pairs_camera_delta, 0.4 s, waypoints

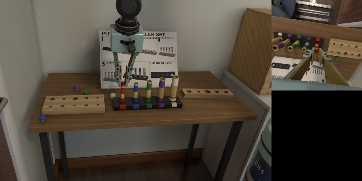R -55 -44 971, -10 75 66, -98 3 -18, 17. Base. Camera 1368, 6 -87 -48

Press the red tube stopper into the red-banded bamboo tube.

position x=-1 y=+4 z=+1 grip=-17 | base forward=+0 left=+0 turn_left=+0.0
